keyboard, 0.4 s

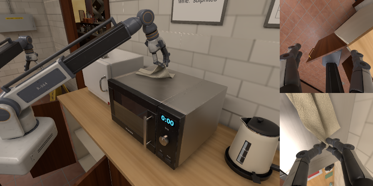R 122 243 793, 40 91 13, 71 -40 58, 0, tips 0 -9 145, 12 6 147, -12 5 147. L -858 422 1231, 0 100 0, 100 0 -6, 126, tips 0 75 145, 12 -74 147, -12 -74 147. Camera 1520, -1 46 89, 100 1 0

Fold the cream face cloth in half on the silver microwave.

R> d20 f22 w29 i7 e9 l2
